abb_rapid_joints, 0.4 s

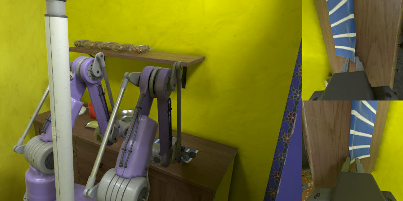R joints -7 33 163 -8 41 -79, 516 -130 827, 70 0 -71, 71 0 70, 16. L joints -7 33 163 -8 42 -80, 515 132 828, 69 0 -72, -72 0 -69, 18. Torso joints 327. Camera -427 -512 1508, 80 50 -34, 53 -85 2
T_ROB_R: MoveAbsJ [-7.1,33.2,163.5,-8.1,41.4,-79.1], vmax, fine, tool0;
T_ROB_R: g_MoveTo 16.3;
T_ROB_L: MoveAbsJ [-6.8,32.8,162.9,-7.6,42.0,-79.7], vmax, fine, tool0;
T_ROB_L: g_MoveTo 17.8;
Set_torso [326.9];

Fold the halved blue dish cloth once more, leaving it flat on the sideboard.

T_ROB_R: MoveAbsJ [-7.2,29.3,158.9,-7.6,45.9,-79.1], vmax, fine, tool0;
T_ROB_R: g_MoveTo 25.3;
T_ROB_L: MoveAbsJ [-6.7,29.3,159.2,-6.4,45.5,-80.5], vmax, fine, tool0;
T_ROB_L: g_MoveTo 24.8;
